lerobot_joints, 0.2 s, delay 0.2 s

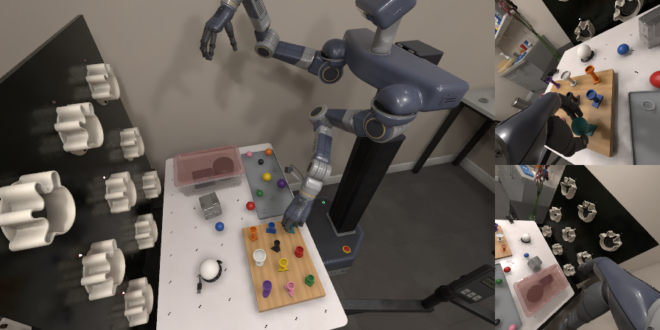R joints 23 110 -35 56 72 -109 3, 552 -151 571, 0 0 -100, 85 52 0, 96, tips 15 -12 123, 21 106 124, 4 106 125, -13 107 122, -28 104 102. L joints -69 61 119 122 -32 -51 -30, 380 290 76, 0 0 -100, -77 -64 0, 34, tips 15 -22 124, 24 -71 126, 6 -71 125, -10 -42 56, -22 -42 51. Torso joints 617. Base. Camera 605 750 881, -10 -70 -70, -99 17 -3
{"right_j1.pos": 23.0, "right_j2.pos": 110.3, "right_j3.pos": -34.7, "right_j4.pos": 56.1, "right_j5.pos": 72.4, "right_j6.pos": -109.4, "right_j7.pos": 2.6, "right_grip.pos": 100, "right_thumb_x.pos": 15.0, "right_thumb_y.pos": -12.0, "right_thumb_z.pos": 123.1, "right_index_x.pos": 21.1, "right_index_y.pos": 105.7, "right_index_z.pos": 124.2, "right_middle_x.pos": 4.0, "right_middle_y.pos": 106.2, "right_middle_z.pos": 125.3, "right_ring_x.pos": -12.5, "right_ring_y.pos": 106.7, "right_ring_z.pos": 121.6, "right_little_x.pos": -28.1, "right_little_y.pos": 104.4, "right_little_z.pos": 102.2, "left_j1.pos": -68.7, "left_j2.pos": 60.7, "left_j3.pos": 118.9, "left_j4.pos": 122.4, "left_j5.pos": -32.4, "left_j6.pos": -51.5, "left_j7.pos": -30.3, "left_grip.pos": 35, "left_thumb_x.pos": 14.5, "left_thumb_y.pos": -22.0, "left_thumb_z.pos": 124.4, "left_index_x.pos": 23.8, "left_index_y.pos": -70.8, "left_index_z.pos": 125.5, "left_middle_x.pos": 6.3, "left_middle_y.pos": -71.3, "left_middle_z.pos": 125.1, "left_ring_x.pos": -9.8, "left_ring_y.pos": -41.7, "left_ring_z.pos": 56.1, "left_little_x.pos": -22.0, "left_little_y.pos": -41.9, "left_little_z.pos": 50.7, "t1.pos": 617.4, "forward.pos": 0.0, "left.pos": 0.0, "turn_left.pos": 0.0}

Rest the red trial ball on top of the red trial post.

{"right_j1.pos": 23.0, "right_j2.pos": 110.3, "right_j3.pos": -34.7, "right_j4.pos": 56.0, "right_j5.pos": 72.4, "right_j6.pos": -109.4, "right_j7.pos": 2.6, "right_grip.pos": 100, "right_thumb_x.pos": 14.9, "right_thumb_y.pos": -11.9, "right_thumb_z.pos": 123.1, "right_index_x.pos": 21.1, "right_index_y.pos": 105.6, "right_index_z.pos": 124.3, "right_middle_x.pos": 3.9, "right_middle_y.pos": 106.2, "right_middle_z.pos": 125.3, "right_ring_x.pos": -12.6, "right_ring_y.pos": 106.7, "right_ring_z.pos": 121.6, "right_little_x.pos": -28.2, "right_little_y.pos": 104.3, "right_little_z.pos": 102.2, "left_j1.pos": -68.5, "left_j2.pos": 73.7, "left_j3.pos": 113.5, "left_j4.pos": 120.0, "left_j5.pos": -53.8, "left_j6.pos": -43.2, "left_j7.pos": -16.4, "left_grip.pos": 54, "left_thumb_x.pos": 14.5, "left_thumb_y.pos": -13.6, "left_thumb_z.pos": 124.4, "left_index_x.pos": 23.8, "left_index_y.pos": -80.4, "left_index_z.pos": 125.5, "left_middle_x.pos": 6.3, "left_middle_y.pos": -80.0, "left_middle_z.pos": 125.1, "left_ring_x.pos": -9.8, "left_ring_y.pos": -40.6, "left_ring_z.pos": 61.5, "left_little_x.pos": -21.5, "left_little_y.pos": -40.0, "left_little_z.pos": 55.6, "t1.pos": 617.4, "forward.pos": 0.1, "left.pos": 0.0, "turn_left.pos": 0.0}
